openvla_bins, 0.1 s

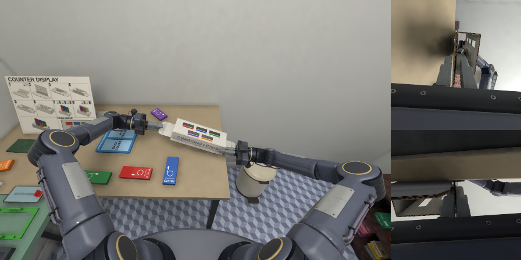R 126 96 773, -98 -13 11, -18 72 -67, 2. L -174 -13 800, 97 14 21, 25 -63 -73, 13. Base. Head 2 47. Camera 1466, 0 -68 -73

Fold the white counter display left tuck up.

128 128 128 128 128 128 0 128 128 128 128 128 128 0 128 128 128 128 128
